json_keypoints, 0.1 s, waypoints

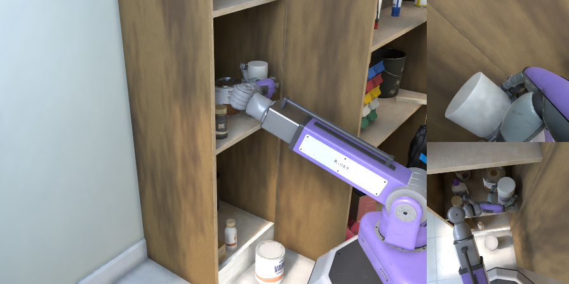R 388 -517 640, 10 -99 -14, -99 -9 -9, 81, tips 15 -1 122, 21 95 121, 4 96 123, -13 96 120, -28 95 102. Camera 687 1023 1189, -8 -89 -45, -100 10 -2
{"arm": {"points": [376.5, -399.0, 656.5, 438.6, -512.9, 644.5, 338.0, -521.6, 635.4], "thumb": [14.7, -0.9, 121.6], "index": [21.4, 95.1, 121.0], "middle": [4.0, 95.7, 122.7], "ring": [-12.9, 96.4, 119.8], "little": [-28.0, 95.2, 101.8]}}

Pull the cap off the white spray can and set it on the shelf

{"arm": {"points": [376.2, -403.2, 656.7, 438.3, -517.1, 644.7, 337.6, -525.9, 635.6], "thumb": [14.8, -0.6, 121.6], "index": [21.3, 95.0, 121.0], "middle": [4.1, 95.8, 122.6], "ring": [-12.8, 96.0, 119.7], "little": [-27.9, 95.2, 101.5]}}
